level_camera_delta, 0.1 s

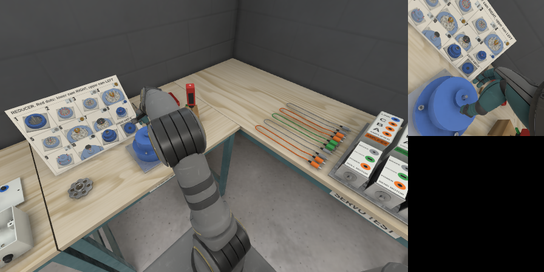R -247 513 568, 0 100 0, -66 0 75, 54, tips 13 6 105, 20 73 106, 5 72 105. Base. Camera 669, 0 71 70, 100 0 0

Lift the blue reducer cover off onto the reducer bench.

R501530501500500500501t500499500i500500500m500500500 B500500500
